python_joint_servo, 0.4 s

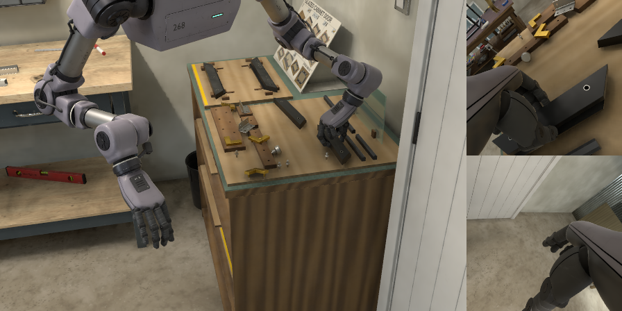R joints -42 14 136 0 -58 8, 257 -318 93, -1 -10 -100, 100 5 -2, 96, tips 15 -12 123, 26 105 124, 5 106 125, -16 106 122, -40 102 103. L joints -21 42 115 67 -96 -104, 234 376 38, 6 10 -99, 52 85 12, 30, tips 14 -23 124, 22 -68 125, 5 -68 125, -12 -41 57, -27 -39 52. Torso joints 598. Base. Camera 1121 -799 843, -66 56 -51, 67 74 -4
right.servo_j([-0.734, 0.248, 2.375, 0.002, -1.011, 0.146])
right.gripper.move(0.096)
right.move_thumb(0.015, -0.012, 0.123)
right.move_index(0.026, 0.105, 0.124)
right.move_middle(0.005, 0.106, 0.125)
right.move_ring(-0.016, 0.106, 0.122)
right.move_little(-0.040, 0.102, 0.103)
left.servo_j([-0.374, 0.729, 2.006, 1.175, -1.670, -1.821])
left.gripper.move(0.030)
left.move_thumb(0.014, -0.023, 0.124)
left.move_index(0.022, -0.068, 0.125)
left.move_middle(0.005, -0.068, 0.125)
left.move_ring(-0.012, -0.041, 0.057)
left.move_little(-0.027, -0.039, 0.052)
torso.move(0.598)
base.move(0.000, 0.000, 0.000)

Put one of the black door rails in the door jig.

left.servo_j([-0.450, 0.993, 2.165, 1.382, -1.529, -1.666])
left.gripper.move(0.015)
left.move_thumb(0.020, -0.063, 0.107)
left.move_index(0.020, -0.048, 0.119)
left.move_middle(0.005, -0.049, 0.116)
left.move_ring(-0.012, -0.042, 0.056)
